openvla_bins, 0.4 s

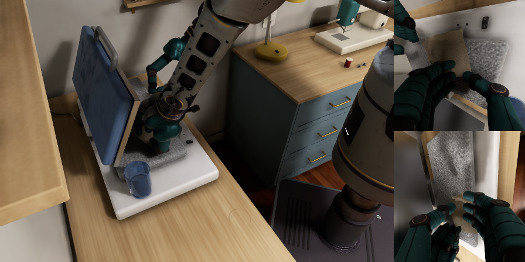R -150 -160 1140, -58 70 41, 75 26 61, 19, tips 0 -25 231, 37 23 235, 0 23 234, -37 22 235. L -161 12 1030, -35 33 88, 36 91 -20, 20, tips 0 25 232, 37 -23 235, 0 -23 234, -37 -23 234. Camera 1625, -1 -72 -69

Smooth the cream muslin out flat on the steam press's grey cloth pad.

107 141 121 129 134 128 25 128 128 128 128 128 128 128 128 128 128 128 128 128 129 127 128 128 128 31 128 128 128 128 128 128 128 128 128 128 128 128
